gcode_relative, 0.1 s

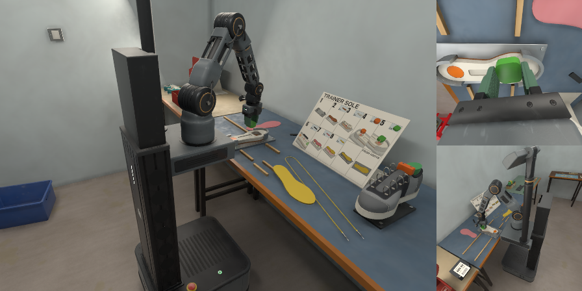R 436 124 96, 7 10 -99, 98 16 8, 43. Base. Camera -367 -874 599, 46 76 -45, 86 -51 1

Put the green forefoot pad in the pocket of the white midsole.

G91 G1 X4.7 Y-7.9 Z-2.5 A0.3 B-0.3 C-3.3 S32.7
